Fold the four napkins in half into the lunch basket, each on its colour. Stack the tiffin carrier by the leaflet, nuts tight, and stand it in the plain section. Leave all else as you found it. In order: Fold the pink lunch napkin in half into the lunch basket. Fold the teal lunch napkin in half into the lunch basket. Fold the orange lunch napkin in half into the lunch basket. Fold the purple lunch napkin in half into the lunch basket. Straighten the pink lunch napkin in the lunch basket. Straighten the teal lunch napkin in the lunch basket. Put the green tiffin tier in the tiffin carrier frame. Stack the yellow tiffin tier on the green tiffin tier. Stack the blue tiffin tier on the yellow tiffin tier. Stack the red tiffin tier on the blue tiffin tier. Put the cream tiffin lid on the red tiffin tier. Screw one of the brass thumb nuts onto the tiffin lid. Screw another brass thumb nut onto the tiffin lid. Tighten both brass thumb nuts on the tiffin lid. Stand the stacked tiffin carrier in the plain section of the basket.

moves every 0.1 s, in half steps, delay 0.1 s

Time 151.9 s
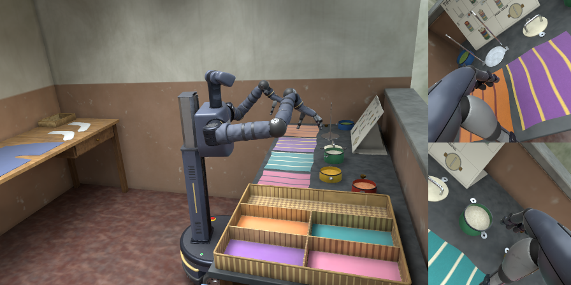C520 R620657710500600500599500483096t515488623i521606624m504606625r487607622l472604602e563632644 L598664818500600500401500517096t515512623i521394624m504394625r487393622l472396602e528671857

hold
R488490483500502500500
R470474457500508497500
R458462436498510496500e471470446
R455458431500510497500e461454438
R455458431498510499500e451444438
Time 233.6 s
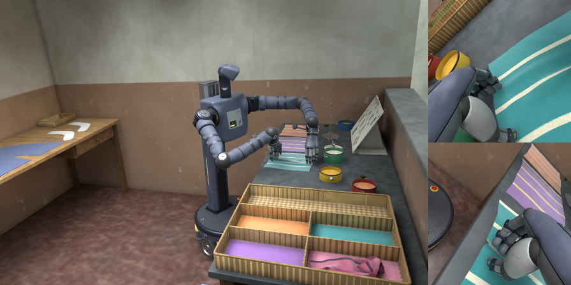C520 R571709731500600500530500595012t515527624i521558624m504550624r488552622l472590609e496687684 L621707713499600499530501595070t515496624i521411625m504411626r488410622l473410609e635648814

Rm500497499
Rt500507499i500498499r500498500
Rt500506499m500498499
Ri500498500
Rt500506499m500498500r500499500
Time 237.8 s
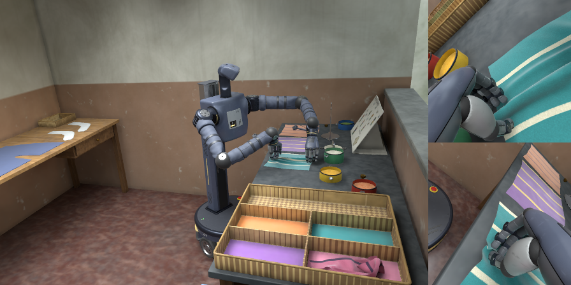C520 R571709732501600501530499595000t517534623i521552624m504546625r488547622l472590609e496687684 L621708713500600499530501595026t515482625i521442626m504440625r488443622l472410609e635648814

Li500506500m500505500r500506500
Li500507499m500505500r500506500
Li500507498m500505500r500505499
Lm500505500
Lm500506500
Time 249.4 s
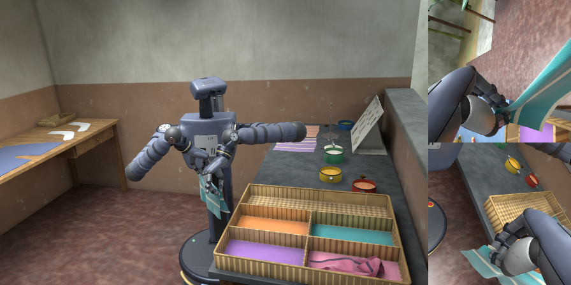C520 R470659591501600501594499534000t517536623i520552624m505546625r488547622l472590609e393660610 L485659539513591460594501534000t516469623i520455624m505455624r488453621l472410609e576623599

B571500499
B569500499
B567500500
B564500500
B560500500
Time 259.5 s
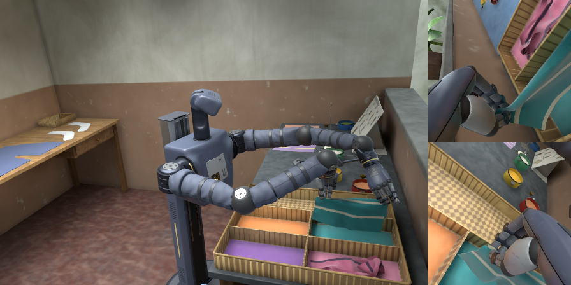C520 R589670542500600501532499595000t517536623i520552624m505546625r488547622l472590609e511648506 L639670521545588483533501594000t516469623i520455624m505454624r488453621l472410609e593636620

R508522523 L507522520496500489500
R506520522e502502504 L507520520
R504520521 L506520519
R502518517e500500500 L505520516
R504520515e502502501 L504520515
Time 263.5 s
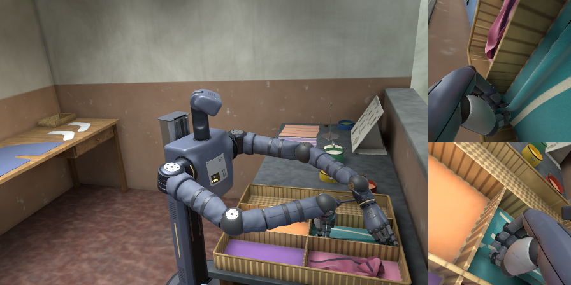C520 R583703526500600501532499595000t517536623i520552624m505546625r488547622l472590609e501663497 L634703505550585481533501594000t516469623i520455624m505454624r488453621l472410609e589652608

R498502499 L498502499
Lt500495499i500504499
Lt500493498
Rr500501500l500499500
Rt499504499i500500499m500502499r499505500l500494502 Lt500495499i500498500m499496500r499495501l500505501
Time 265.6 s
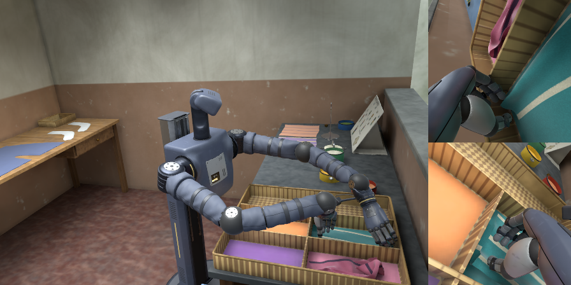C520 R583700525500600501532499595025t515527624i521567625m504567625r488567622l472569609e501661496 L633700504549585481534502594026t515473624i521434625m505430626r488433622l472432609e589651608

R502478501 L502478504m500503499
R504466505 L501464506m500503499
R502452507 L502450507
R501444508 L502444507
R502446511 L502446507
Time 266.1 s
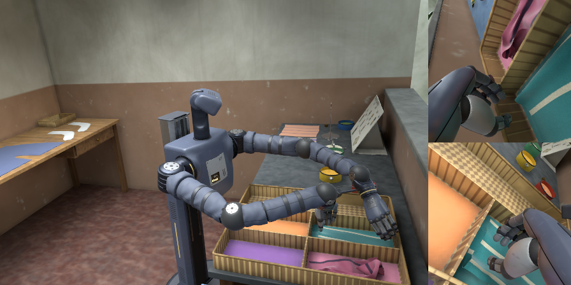C520 R583691526500600501532499595025t515527624i521567625m504567625r488567622l472569609e502657496 L634690506549585481534501594024t515473624i521434625m504433625r488433622l472432609e590647609

R503444510 L501448508
R504446508e509464504 L501448508e502466507
R504446505 L503448510e501464508
R501450506 L502450507
R500468503 L502468504
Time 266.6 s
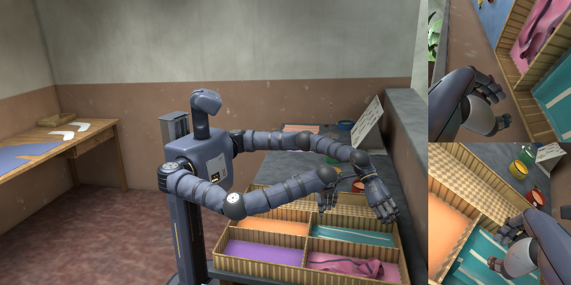C520 R584676528500600501532499595025t515527624i521567625m504567625r488567622l472569609e504649497 L635676508550585481534501594024t515473624i521434625m504433625r488433622l472432609e591639611

hold
hold
R500500500
R500504503t500504500i500497500m500496500r500495500l500496500
R505532506t500505500i500496500m500495500r500494500l500495500
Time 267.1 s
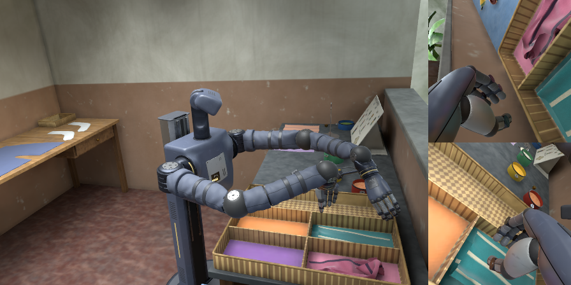C520 R584674529500600501532499595024t515527624i521567625m504567625r488567622l472569609e505646498 L635674508549585481534501594024t515473624i521434625m504433625r488433622l472432609e590638611

R512566511t500505500
R516582512t500503500i500496500m500497500l500497500
R517580510t501509497i499496499m500498499 L500500500
R516580509t500501500i500498500m500499500
R514576511t501510497i500496499m500497499
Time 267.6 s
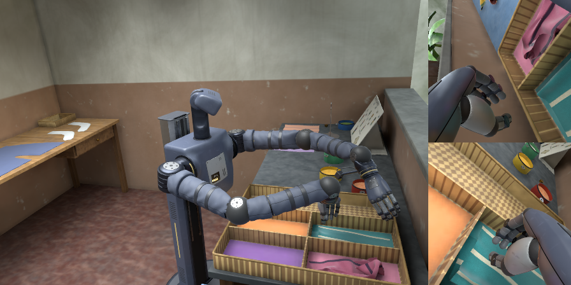C520 R588692531500600501532499595009t516536623i521560625m504561625r488561622l472563609e506655500 L635674508549585481534501594024t515473624i521434625m504433625r488433622l472432609e590638611

R508558506t502519493i500490497m500494498
R502536501t500501500i500499500m500499500
R498526499t498490503i500504501m500502501
R498524499
R498516499t499493502
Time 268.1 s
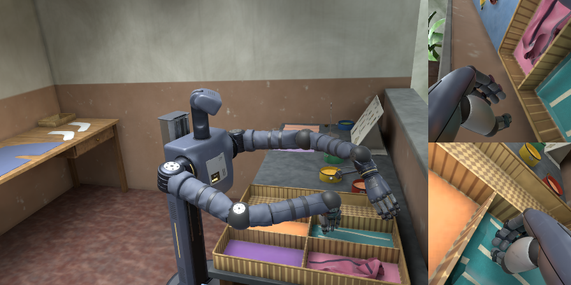C520 R589704532500600501532499595006t515538623i521559625m504559625r488561622l472563609e507662503 L635674508549585481534501594024t515473624i521434625m504433625r488433622l472432609e590638611

R499510502e498498496
R499508502
R500506500
R500504500
hold
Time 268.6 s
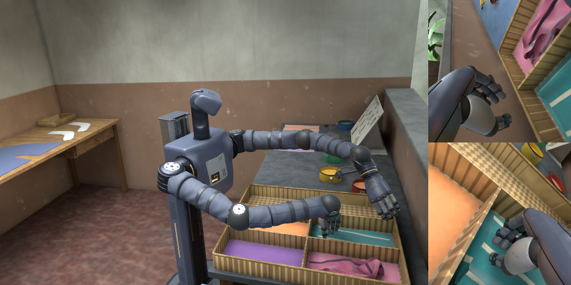C520 R589707532500600501532499595012t515533624i521560625m504560625r488561622l472563609e507662503 L635674508549585481534501594024t515473624i521434625m504433625r488433622l472432609e590638611

hold
R500502500
R500504500
hold
hold
R500504500
R500506500
Rt501500500
hold
hold
R500508500
Ri500500501
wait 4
R498506499
R498502499
R498502496i500501500
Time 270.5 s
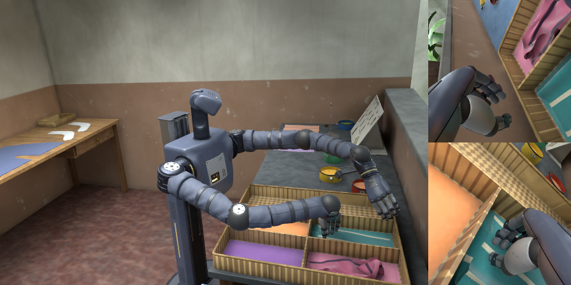C520 R589707532500600501532499595011t515533624i521560626m504560625r488561622l472563609e507663503 L635674508549585481534501594024t515473624i521434625m504433625r488433622l472432609e590638611

R496502495
R495502494t500499501
R494502491
R494502491
R493502492
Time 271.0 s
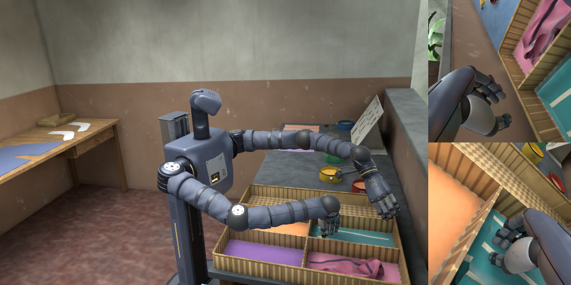C520 R588707531500600501532499595011t515534625i521561626m504560625r488561622l472563609e506663502 L635674508549585481534501594024t515473624i521434625m504433625r488433622l472432609e590638611

R493502492
R494502491t500498500
R496502492
R496502492
R495502494
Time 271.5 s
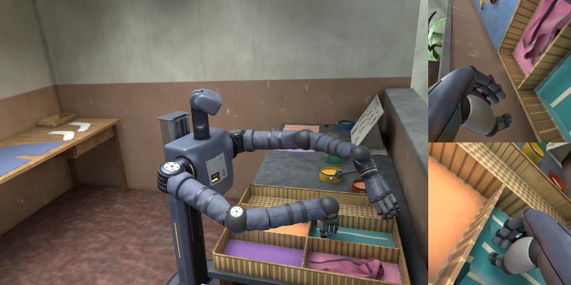C520 R587707529500600501532499595012t515534624i521561626m504560625r488561622l472563609e504663501 L635674508549585481534501594024t515473624i521434625m504433625r488433622l472432609e590638611

R493502492t499498500
R494500491
R494500491
R495500494
R496500495t500499500
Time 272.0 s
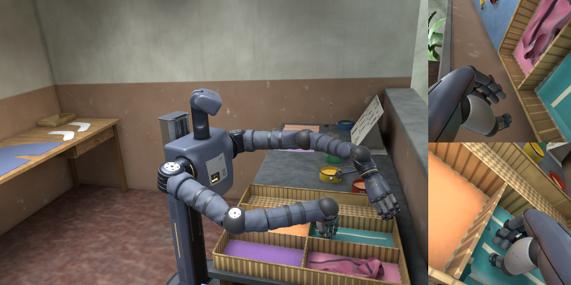C520 R585707527500600501532499595013t514532624i521560626m504560625r488561622l472563609e503663499 L635674508549585481534501594024t515473624i521434625m504433625r488433622l472432609e590638611

R495500494
R496500492t501500500
Rt501501500
hold
hold
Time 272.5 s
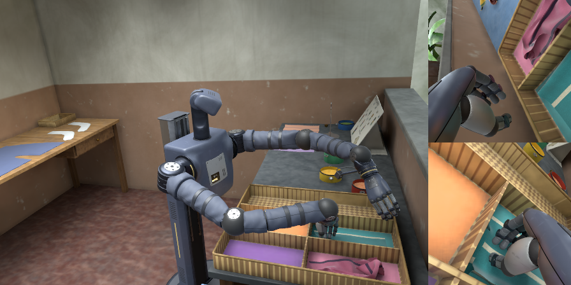C520 R585707525500600501532499595012t515533624i521561626m504560625r488561622l472563609e502664498 L635674508549585481534501594024t515473624i521434625m504433625r488433622l472432609e590638611

R500500503
R502500507
R504502508
R504502508
R504502508
R505502506
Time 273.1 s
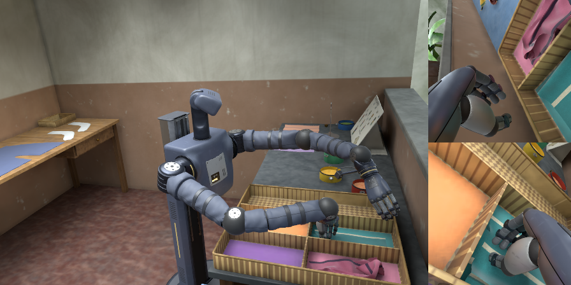C520 R585707527500600501532499595012t515533624i521560625m504560625r488561622l472563609e503664499 L635674508549585481534501594024t515473624i521434625m504433625r488433622l472432609e590638611

R505500506
R504500508t500501500
R505502506
R505502506
R505502506
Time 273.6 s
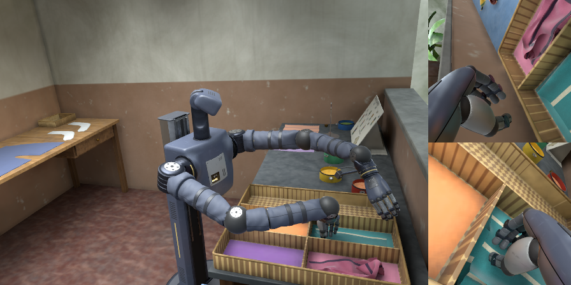C520 R587707529500600501532499595012t515533624i521560625m504560625r488561622l472563609e504664500 L635674508549585481534501594024t515473624i521434625m504433625r488433622l472432609e590638611

R507502508
R507502508
R505502506
R504502505
R504500505t499500500
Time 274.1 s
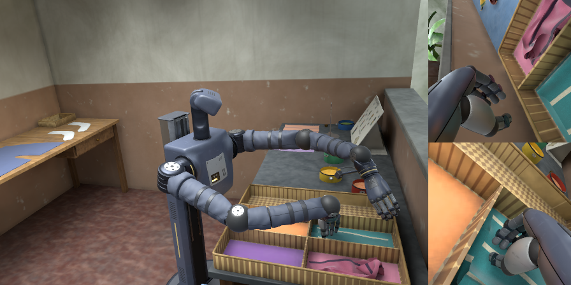C520 R588707530500600501532499595012t515533624i521560625m504560625r488561622l472563609e506663502 L635674508549585481534501594024t515473624i521434625m504433625r488433622l472432609e590638611

R504494505
R502486501
R500482500
R497478500
R494460495t501500500
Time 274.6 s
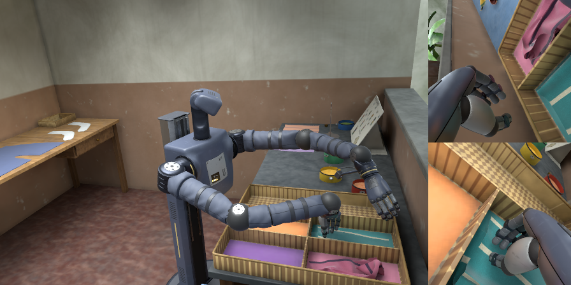C520 R589704531500600501532499595012t514533624i521560625m504560625r488561622l472563609e506662502 L635674508549585481534501594024t515473624i521434625m504433625r488433622l472432609e590638611

R490440490e493468482
R489432492e493462482
R488432493
R489430492
R487428490
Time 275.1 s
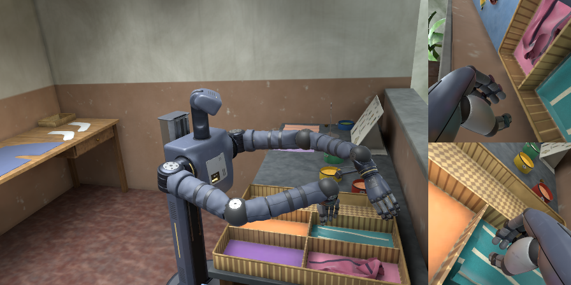C520 R586688529500600501532499595012t515533624i521560625m504560625r488561622l472563609e505655499 L635674508549585481534501594024t515473624i521434625m504433625r488433622l472432609e590637611

R486428489
R486434492
R491458496
hold
hold
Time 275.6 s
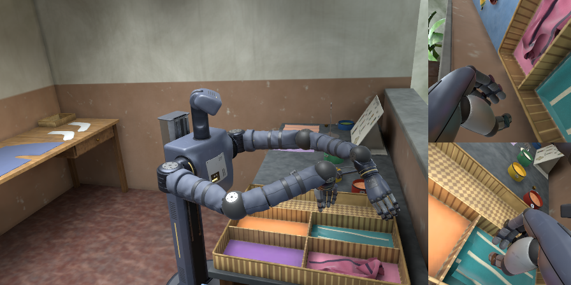C520 R583673527500600501532499595012t515533624i521560625m504560625r488561622l472563609e504647497 L635674508549585481534501594024t515473624i521434625m504433625r488433622l472432609e590638611

hold
hold
R494488478500514500500t500496500i500504500m500505500r500504500l500504500 L487486528505510506500t500504500i500495500m500496500r500496500l500495500
R487478455500526500500t500487500i500513500m500513500r500513500l500511500 L475474554510522513500t500513500i500487500m500487500r500488500l501489500
R484470445500532500500t500479500i500520500m500519500r500519500l499518501e459484461 L471466566512526514500t500521500i500479500m500480500r500481500l499479500
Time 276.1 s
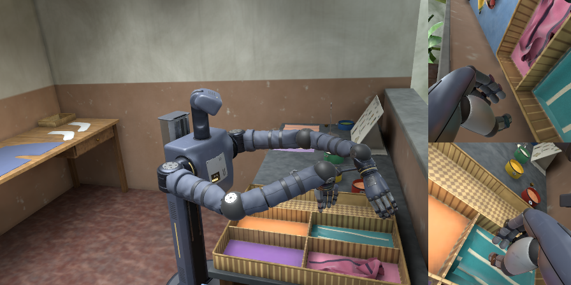C520 R582672524500600501539499592016t515532624i521562625m504563625r488563622l472565609e503647496 L633672512546587481538500592028t515475624i521432625m504431625r488431622l472429609e591637613

R485470446500532500500t500475500i500524500m500523500r500524500l500521500 L467468563512528514500t500519500i500482500m500482500r500483500l501484500
R487470445500532500500i500517500m500518500l501515500 L469470564512528517500r500488500
R487474445500532500500r500510499 L469474564512526517500l501497499
R485474444500532500500 L469474564514526515500e504484528
R481472443498532499500m500501500l500503499 L469472564514526515500e503482522
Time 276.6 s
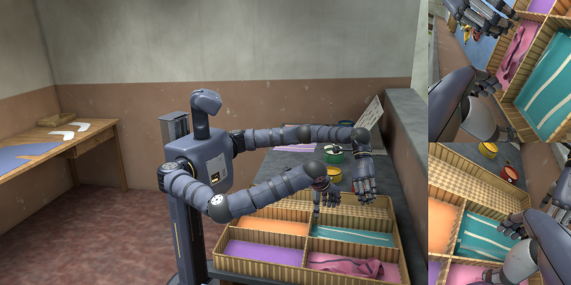C520 R579664509500600501564499577069t515505624i521589626m504589625r488589622l472589609e493644487 L624665529529594481560498580070t514496625i521411625m504411625r487410622l473410609e594635623

R481470443498532499500 L467470563514528515500e501486518
R485470446500530500500 L464470558514528515500e500488513
R503474462500528500500 L455472536512528514500e498488499
R522476481500524500500 L442474514512528511500e495486486
R529478492500522500500 L433476502511528508500
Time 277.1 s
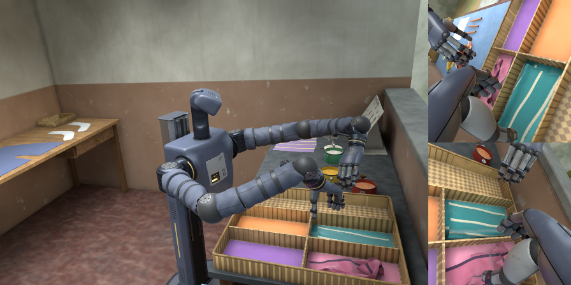C520 R576657496501600500583499556070t515504624i521589626m504589625r488590621l472591608e485639482 L613657542513598486578498562070t514496624i521411625m504411625r487410622l473409609e594632628

R529476494500524500500 L433478499510528507500
R530476493498524499500 L433476499510528507500
R530476493498522499500 L433472499510528507500
R529476492500522500500 L432472501510528507500
R528478489500524500500 L433474502510528507500
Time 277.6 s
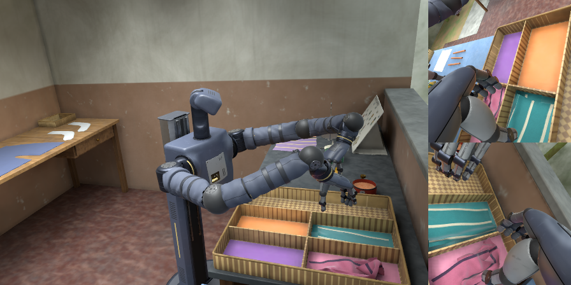C520 R585650494501600500593499537070t515504624i521589626m504589625r488590621l472591608e490634486 L594650542504600493592499539070t514496624i521411625m504411625r487410622l473409609e593629622

R530476490498524499500 L433476502510528507500e488484473
R528478493498522499500 L438478503510526507500
R517486498 L462486504506516505500
R506494499500504500500
L500500500
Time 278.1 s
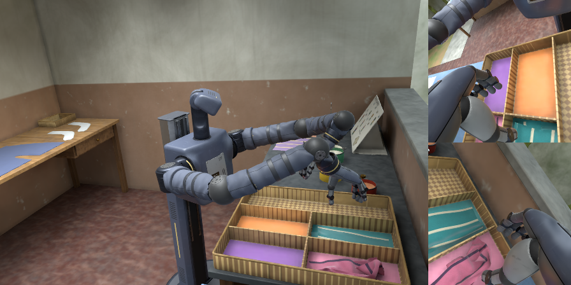C520 R591646492501600500598499521070t515504624i521589626m504589625r488590621l472591608e495629490 L580645543499600500598502520070t514496624i521411625m504411625r487410622l473409609e590626615

R500500500
hold
B500500496
B500500488
B500500477
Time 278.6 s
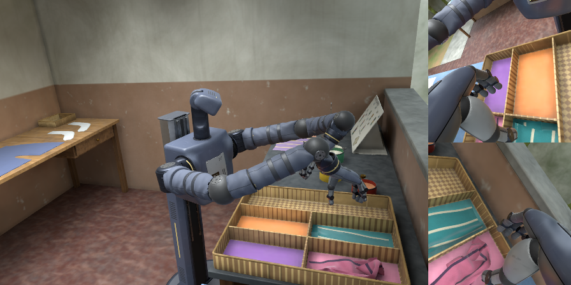C520 R590646492501600500598499520070t515504624i521589626m504589625r488590621l472591608e494629490 L580645543498600500598502519070t514496624i521411625m504411625r487410622l473409609e590626615

R498500496 B500500468
L497500498 B500500459
R497500498 L497500498 B500500452
B500500445
B500500438
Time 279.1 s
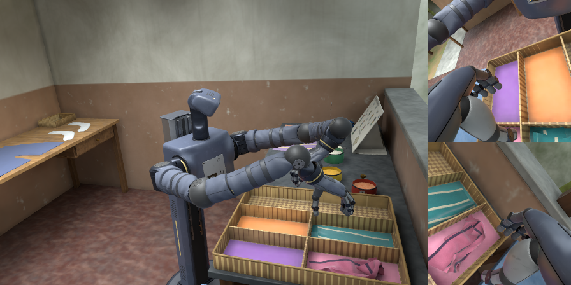C520 R572646474501600500600499506070t515504624i521589626m504589625r488590621l472591608e479629488 L569645527498600500600502505070t514496624i521411625m504411625r487410622l473409609e590626599

R497498500 B500500432
B500500427
B500500423
L497498500 B500500420
R498500499 B500500419
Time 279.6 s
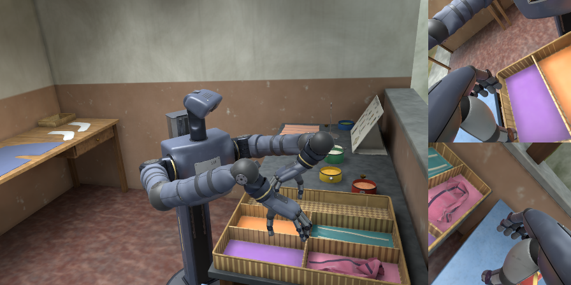C520 R532646451501600500598499479070t515504624i521589626m504589625r488590621l472591608e447629488 L544645502498600501598502479070t514496624i521411625m504411625r487410622l473409609e583626567

B500500418
R499500502500502500500 B500500417
B500500418
B500500421
B500500425
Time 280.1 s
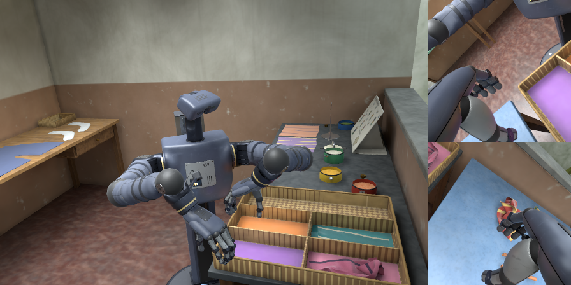C520 R481646438501600499586499450070t515504624i521589626m504589625r488590621l472591608e411629499 L507645483498600501587502450070t514496624i521411625m504411625r487410622l473409609e565626533

B500500429
B500500434
R502498501 B500500440
L502500501 B500500448
R503498500 B500500455
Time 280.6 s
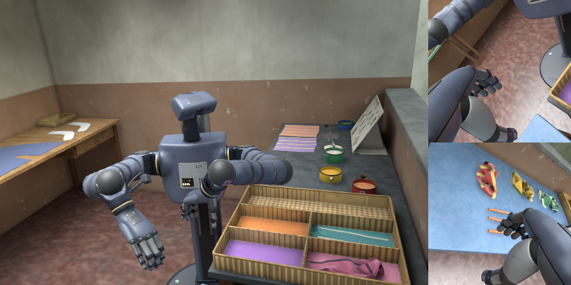C520 R438646439501600499571499430070t515504624i521589626m504589625r488590621l472591608e385629516 L475645477499600501571502430070t514496624i521411625m504411625r487410622l473409609e542626510

B500500463
R504500501 L503500500 B500500472
L503500500 B500500482
R503500500 B500500491
R504500498500498500500 L504500501 B498500497
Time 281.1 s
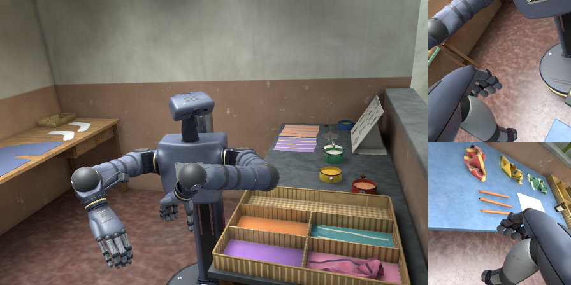C520 R420646443501600499563499423070t515504624i521589626m504589625r488590621l472591608e374629527 L461645476499600501563502423070t514496624i521411625m504411625r487410622l473409609e529626501

B494500500
B488500501
B482500501
B476500501
B470500501
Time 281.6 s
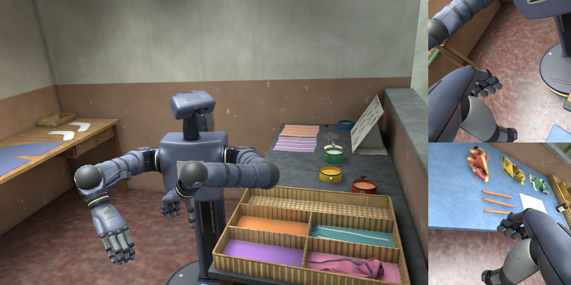C520 R422646449501600499564499423070t515504624i521589626m504589625r488590621l472591608e375629532 L462646482499600502563502423070t514496624i521411625m504411625r487410622l473409609e530626506

R500498503 B464500501
B459500501
B454500501
B449500501
B445500501
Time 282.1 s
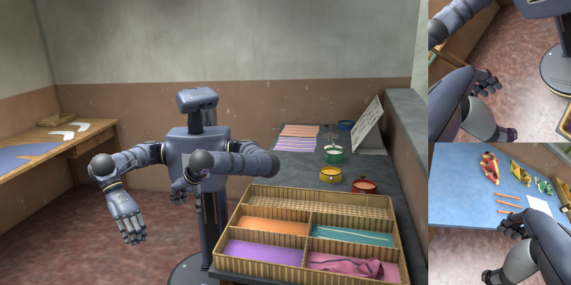C520 R426646470501600499564499423070t515504624i521589626m504589625r488590621l472591608e379629551 L467646503499600502564502423070t514496624i521411625m504411625r487410622l473409609e534626526

B441500501
B437500501
B434500501
B432500501
B430500501
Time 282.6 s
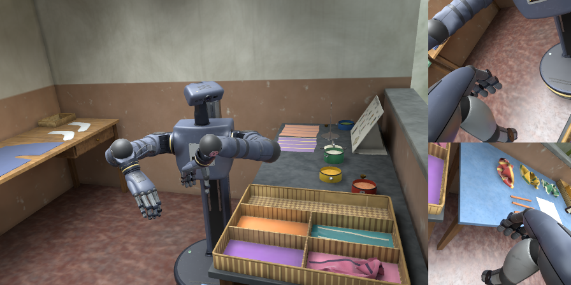C520 R433646503501600499564499423070t515504624i521589626m504589625r488590621l472591608e386629583 L473645536499600502564502423070t514496624i521411625m504411625r487410622l473409609e541626558

B428500501
B426500501
B425500501
B425500501
B426500501
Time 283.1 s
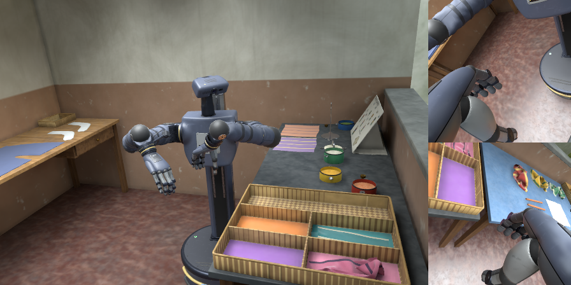C520 R441646541501600499565499424070t515504624i521589626m504589625r488590621l472591608e393629621 L481645575499600501564502423070t514496624i521411625m504411625r487410622l473409609e548626596

B427500501
B429500502
B430500502
B433500501
B435500501
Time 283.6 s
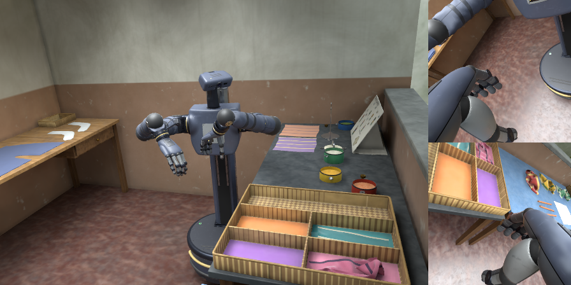C520 R448646579501600499565499424070t515504624i521589626m504589625r488590621l472591608e400629659 L488645613499600501564502424070t514496624i521411625m504411625r487410622l473409609e555626635

B439500501
B442500501
B447500501
B451500501
B456500501
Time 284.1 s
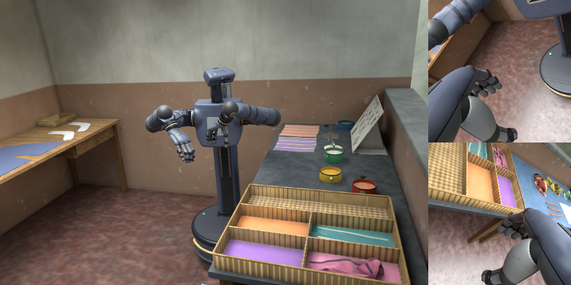C520 R454646610501600499565499424070t515504624i521589626m504589625r488590621l472591608e406629691 L494645644499600501565502424070t514496624i521411625m504411625r487410622l473409609e561626667

B461500500
B466500500
B472500500
B478500501
B484500500
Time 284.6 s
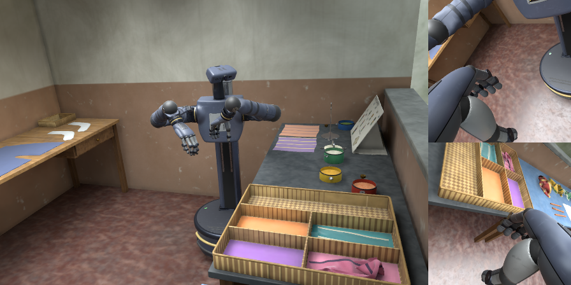C520 R458645629501600499565499424070t515504624i521589626m504589625r488590621l472591608e410629710 L497645663499600501565502424070t514496624i521411625m504411625r487410622l473409609e565626687

B490500500
hold
hold
hold
B500500501
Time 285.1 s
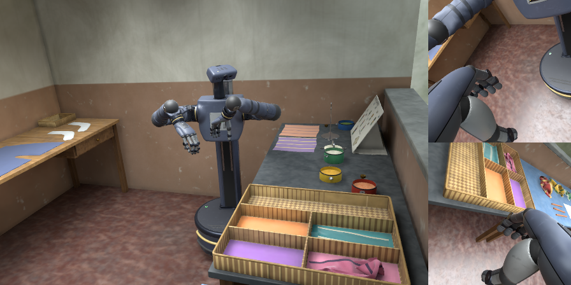C520 R458646632501600499565499424070t515504624i521589626m504589625r488590621l472591608e410629715 L498645666499600501565502424070t514496624i521411625m504411625r487410622l473409609e566626692

B500500505
B500500510
B500500516
B500500521
R503500500 B500500527
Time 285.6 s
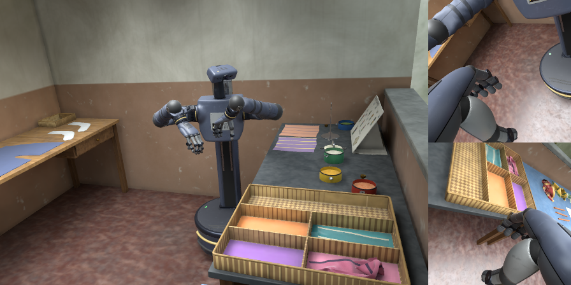C520 R464646630501600499568499427070t515504624i521589626m504589625r488590621l472591608e413629713 L503645666499600501567502426070t514496624i521411625m504411625r487410622l473409609e569626694

B500500531
L502500501 B500500536
L503500500 B500500541
B500500546
B500500550
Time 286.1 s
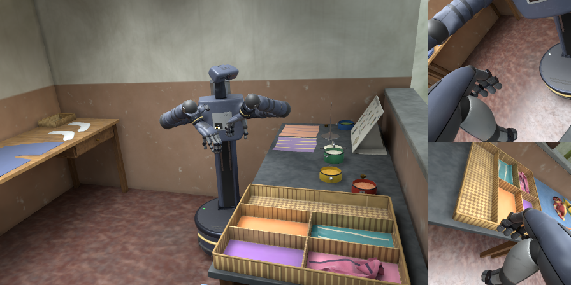C520 R487646627501600499577499436070t515504624i521589626m504589625r488590621l472591608e424629703 L520645667499600501577502436070t514496624i521411625m504411625r487410622l473409609e581626703

R502498501 B500500554
B500500559
R502500501 B500500563
L502500501 B500500566
R502500501 B500500569
